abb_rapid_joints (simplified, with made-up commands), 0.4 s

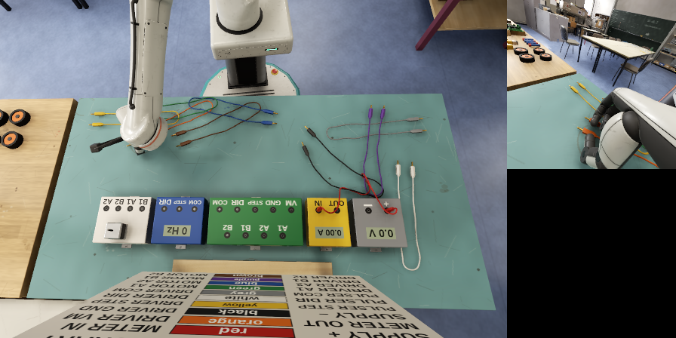R joints 23 38 93 -64 87 137, 507 -371 11, 11 -29 -95, -94 -35 0, 8, tips 24 46 155, 25 88 157, 9 62 105, -14 57 94, -30 55 85. Torso joints 495. Base. Camera 896 23 774, -32 -2 -95, 7 100 -5
MoveAbsJ [23.2,37.7,93.0,-63.9,86.6,136.7], v10, fine, tool0;
g_MoveTo 7.9;
Set_thumb [24.1,45.5,154.8];
Set_index [25.1,87.8,156.9];
Set_middle [9.2,61.8,104.9];
Set_ring [-13.9,57.4,93.7];
Set_little [-30.5,55.2,84.7];
Set_torso [495.0];
Set_base [0.0,0.0,0.0];

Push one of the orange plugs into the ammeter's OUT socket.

MoveAbsJ [23.2,38.8,92.9,-63.7,85.6,137.8], v30, fine, tool0;
g_MoveTo 8.1;
Set_thumb [24.2,45.4,154.8];
Set_index [25.1,87.9,156.9];
Set_middle [9.2,61.8,105.0];
Set_ring [-14.0,57.5,93.5];
Set_little [-30.3,55.2,84.8];
Set_base [0.0,0.1,0.0];
